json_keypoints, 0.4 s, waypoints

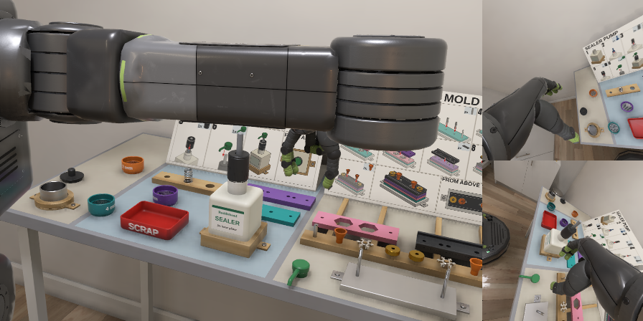R 250 -529 198, 0 0 -100, 68 73 0, 60, tips 15 9 124, 24 84 126, 6 84 125, -10 40 66, -21 39 59. L 497 -81 471, 0 0 -100, -100 0 0, 96, tips 15 12 123, 21 -106 124, 4 -106 125, -13 -107 122, -28 -104 102. Camera -523 -413 516, 93 0 -36, 2 -100 5
{"right": {"points": [250.5, -529.8, 318.0, 223.3, -558.6, 197.9, 277.5, -500.3, 198.0], "thumb": [15.0, 9.4, 124.3], "index": [23.7, 83.8, 125.7], "middle": [6.2, 84.3, 125.1], "ring": [-9.9, 40.3, 65.8], "little": [-21.5, 38.9, 59.2]}, "left": {"points": [497.3, -81.8, 591.4, 438.8, -81.3, 471.6, 554.8, -81.2, 471.1], "thumb": [15.0, 12.0, 123.1], "index": [21.1, -105.6, 124.2], "middle": [4.0, -106.2, 125.3], "ring": [-12.6, -106.9, 121.5], "little": [-28.1, -104.4, 102.2]}}

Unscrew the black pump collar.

{"right": {"points": [269.0, -508.3, 367.0, 231.4, -522.8, 247.1, 306.0, -493.7, 246.9], "thumb": [15.1, 9.1, 124.3], "index": [23.6, 84.4, 125.7], "middle": [6.2, 84.8, 125.2], "ring": [-9.9, 40.3, 65.9], "little": [-20.8, 39.3, 59.1]}, "left": {"points": [497.0, -81.5, 591.8, 438.6, -81.0, 472.0, 554.6, -81.0, 471.6]}}
